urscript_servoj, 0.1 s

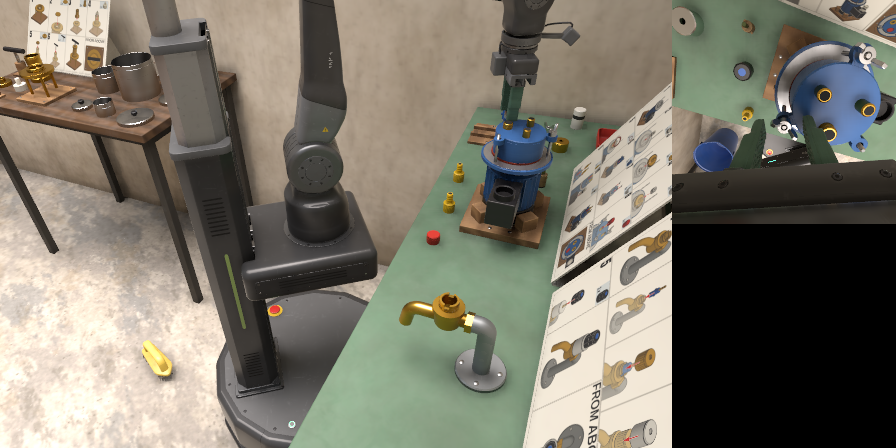R joints 2 14 88 0 79 -169, 453 -82 988, 0 0 -100, -23 -97 0, 39. Torso joints 320. Base. Camera -49 -948 1459, 12 78 -61, 98 -20 -6
servoj([0.0414, 0.2366, 1.5296, -0.0003, 1.3759, -2.9528])
rq_move(165)
set_torso([0.320])
set_base([0.000, 0.000, 0.0000])

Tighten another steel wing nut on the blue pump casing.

servoj([0.0421, 0.2357, 1.5324, 0.0020, 1.3697, -2.9885])
rq_move(239)
set_base([0.000, 0.000, 0.0003])
